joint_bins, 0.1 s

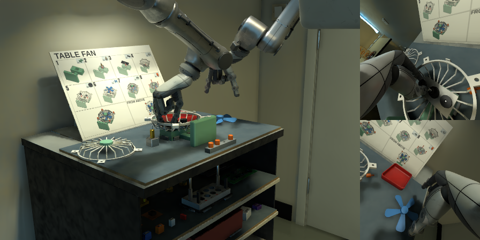R joints 81 59 -124 103 14 -32 111, 664 -261 113, 0 0 -100, 99 13 0, 74, tips 9 -10 133, 17 112 134, 6 47 80, -11 43 71. L joints 79 12 -106 81 66 -91 160, 622 7 62, 0 0 -100, -40 -92 0, 7, tips 16 -33 134, 17 -64 135, 7 -49 68, -11 -46 60. Torso joints 834. Camera -245 675 346, 75 -62 -25, -64 -77 -2

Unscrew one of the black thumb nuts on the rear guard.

128 128 128 128 128 128 128 181 128 128 128 128 128 128 128 128 128 128 128 128 128 128 128 128 127 128 127 0 128 134 129 127 122 130 128 128 128 128 128 128 128
